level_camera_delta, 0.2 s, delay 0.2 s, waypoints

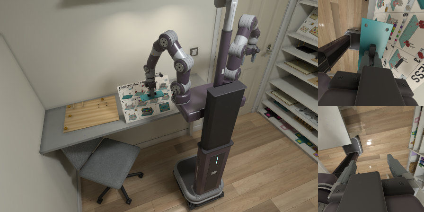R 666 765 1404, 0 100 0, 94 0 34, 94. L -99 868 1170, 0 100 0, -34 0 94, 15. Base. Camera 1094, -3 65 76, 100 5 0

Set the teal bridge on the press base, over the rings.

R500500500500500500500 L500500500500499500485 B489385500
